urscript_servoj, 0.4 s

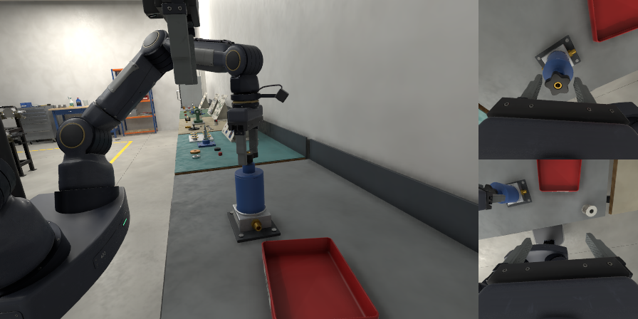R joints -8 10 17 80 -21 99 23, 404 -189 1221, 0 0 -100, 0 -100 0, 110. L joints -6 45 33 76 -40 80 -164, 514 37 1033, 0 0 -100, -50 -87 0, 64. Torso joints 530. Base. Camera 435 -580 1205, 9 96 -28, 99 -11 -6
servoj([-0.1316, 0.1716, 0.2996, 1.3912, -0.3713, 1.7273, 0.4000]) # right
rq_move(0) # right
servoj([-0.1071, 0.7930, 0.5750, 1.3282, -0.7030, 1.3926, -2.8611]) # left
rq_move(107) # left
set_torso([0.530])
set_base([0.000, 0.000, 0.0000])

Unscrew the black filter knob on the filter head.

servoj([-0.1086, 0.7947, 0.5753, 1.3241, -0.7024, 1.3969, -2.8646]) # left
rq_move(219) # left
set_base([0.000, 0.000, 0.0001])
